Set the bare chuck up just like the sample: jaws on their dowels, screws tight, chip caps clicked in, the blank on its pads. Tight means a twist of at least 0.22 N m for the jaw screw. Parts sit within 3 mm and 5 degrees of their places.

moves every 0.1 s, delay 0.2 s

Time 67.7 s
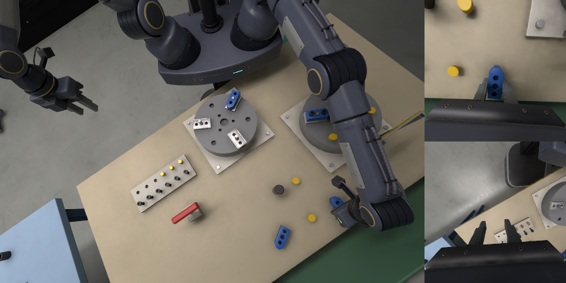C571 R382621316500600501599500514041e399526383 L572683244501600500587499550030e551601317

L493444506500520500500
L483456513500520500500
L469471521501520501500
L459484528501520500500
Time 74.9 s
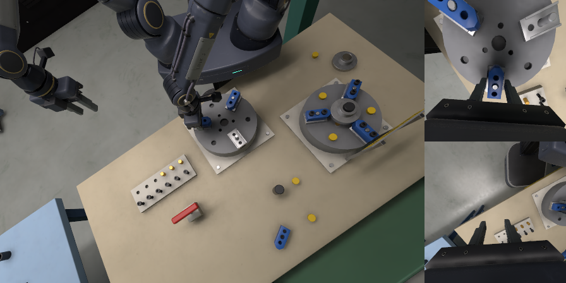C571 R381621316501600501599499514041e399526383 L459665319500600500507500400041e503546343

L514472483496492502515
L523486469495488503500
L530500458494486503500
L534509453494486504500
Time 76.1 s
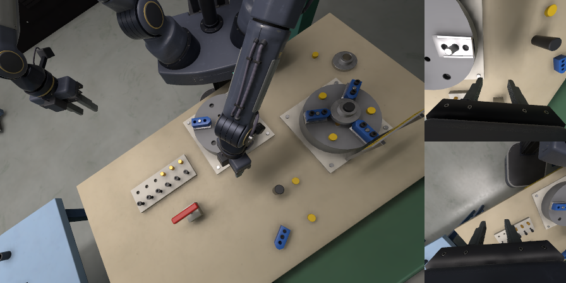C571 R381621316501600501599499514041e399526383 L492665271489597477557487419056e526552333

L535511452494485507500
L534510453495486508500
L533510454495486508500
L534511453495486508500
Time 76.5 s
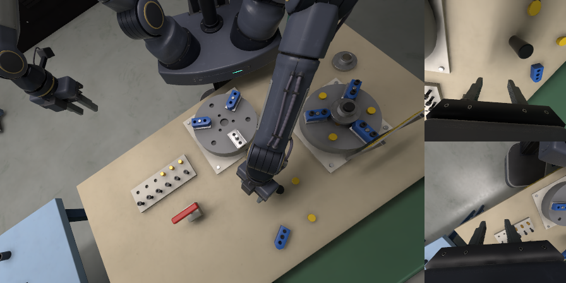C571 R381621316501600500599499514041e399526383 L506670251484594468573489433056e535564325

L533511453495487508500
L532510456496488509500
L527508462496489508500
L521506471497492506500
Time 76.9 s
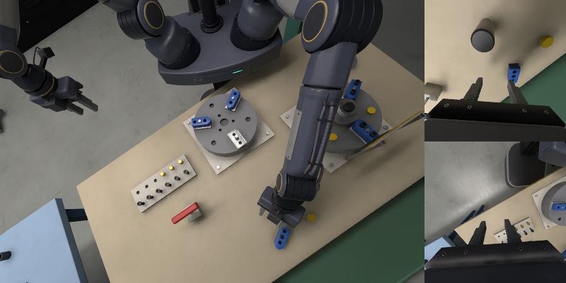C571 R382621316500600501599499514041e399526383 L519675231480590460585496448056e544579319

L513504481498495504500
L506501492498497502500
L502500498
hold
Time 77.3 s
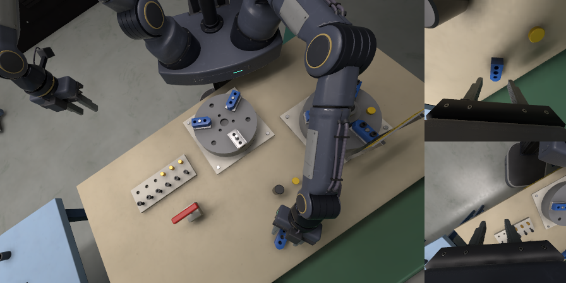C571 R382621316500600501599499514041e399526383 L526677222478587456590500456056e546589317

L500499501500500500500
hold
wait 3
L498508498500501500500
L496518497
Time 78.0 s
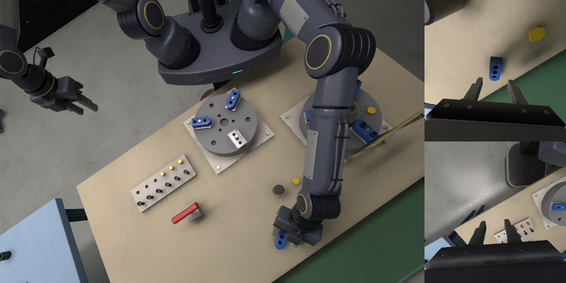C571 R382621316500600501599499514041e399526383 L526677222479587455590500456056e546589317

L497524498500501500500
L499522499
L501516501
L500509502
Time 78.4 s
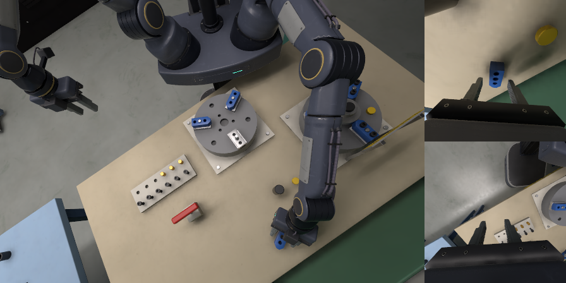C571 R382621316500600501599499514041e399526383 L525686220478587456589500455056e544598316

L500503501
L500501501
hold
hold
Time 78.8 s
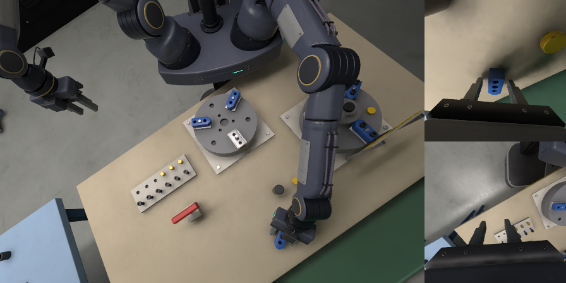C571 R382621316500600501599499514041e399526383 L525688221478587456589500455056e544600315

L500499501500500500460
L500499501500500500460
L500499501500500500460
hold
L501499501500500500460
L500499501500500500470
hold
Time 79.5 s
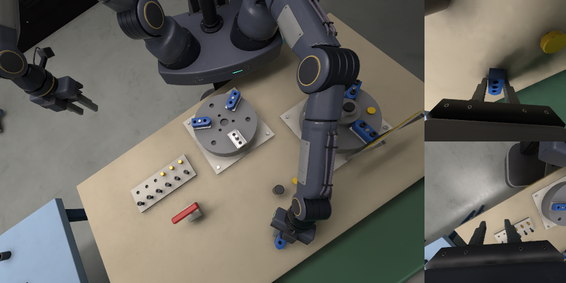C571 R382621316500600501599499514041e399526383 L525688221478587456589500455029e544600315

hold
L500492501500501500500
L500479501500503499500
L497468509501510496500
L491463525504521492500
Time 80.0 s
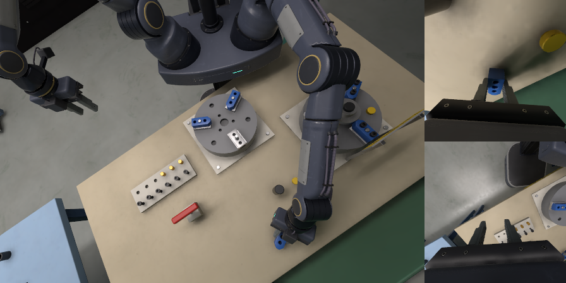C571 R382621316500600501599499514041e399526383 L524685220478587456589499454030e544598316

L485464539506530490500
L482469548507535490500
L480474552507537491500
L479476553507537493500
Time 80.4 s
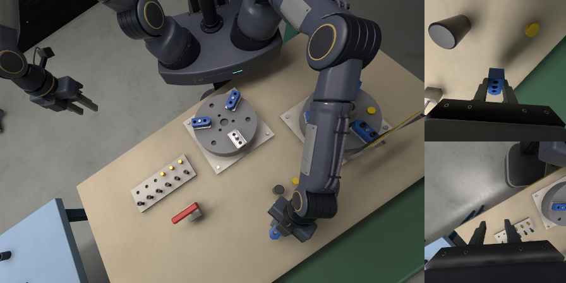C571 R382621316500600501599499514041e399526383 L519671234475593471565493424030e547581320

L479477554507537495500
L479480556507537497500
L479483555507537499500
L478484556507538501500
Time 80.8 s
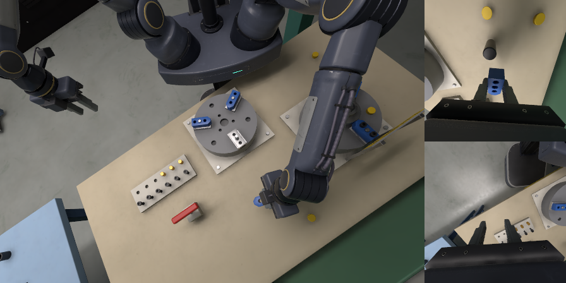C571 R382621316500600501599499514041e399526383 L510662256474596493517498402030e549569325

L478484557506538504500
L478484557506537506500
L478484557506537508500
L479485555506536509500
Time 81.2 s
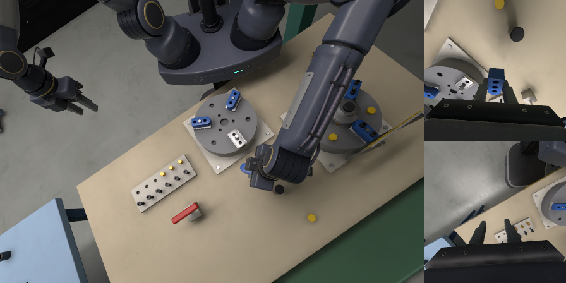C571 R382621316500600501599499514041e399526383 L501656279473595516464505407030e552564330

L480490552506534511500
L482499545505531512500
L488509532504524510500
L494516517503513506500
